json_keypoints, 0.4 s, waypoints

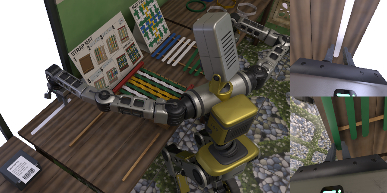R 415 -368 42, 0 0 -100, 90 44 0, 18. L 486 602 26, 0 0 -100, 88 47 0, 28. Base. Camera -579 691 1206, 58 -30 -76, -47 -89 0
{"right": {"points": [415.0, -368.3, 162.1, 398.0, -376.3, 42.1, 432.5, -359.6, 42.2]}, "left": {"points": [486.3, 602.4, 146.0, 507.6, 613.7, 26.0, 465.3, 591.0, 26.0]}, "base": [0.0, 0.0, 0.000]}

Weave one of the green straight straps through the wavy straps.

{"right": {"points": [398.8, -225.9, 177.2, 383.5, -234.0, 57.2, 413.5, -218.0, 57.1]}, "left": {"points": [486.1, 602.2, 145.9, 507.6, 613.8, 26.0, 465.2, 591.1, 25.9]}}
